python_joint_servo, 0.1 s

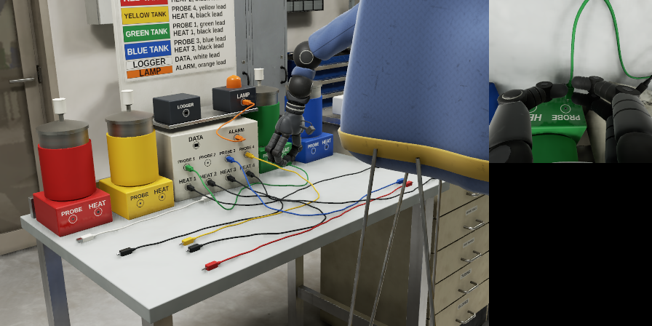R joints 88 61 -121 88 -43 0 31, 786 -545 41, 21 11 -97, 5 99 12, 5, tips 0 -16 158, 15 11 159, -15 12 160. Torso joints 855. Base. Camera -270 896 575, 62 -73 -28, -77 -64 -3
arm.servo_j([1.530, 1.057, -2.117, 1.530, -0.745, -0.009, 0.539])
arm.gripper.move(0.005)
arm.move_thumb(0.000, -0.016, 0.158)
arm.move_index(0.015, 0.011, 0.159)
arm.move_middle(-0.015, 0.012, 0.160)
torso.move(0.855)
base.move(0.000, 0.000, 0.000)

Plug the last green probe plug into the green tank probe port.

arm.servo_j([1.530, 1.053, -2.115, 1.523, -0.747, -0.005, 0.538])
arm.gripper.move(0.000)
arm.move_thumb(0.000, -0.010, 0.155)
arm.move_index(0.015, 0.007, 0.157)
arm.move_middle(-0.015, 0.006, 0.157)
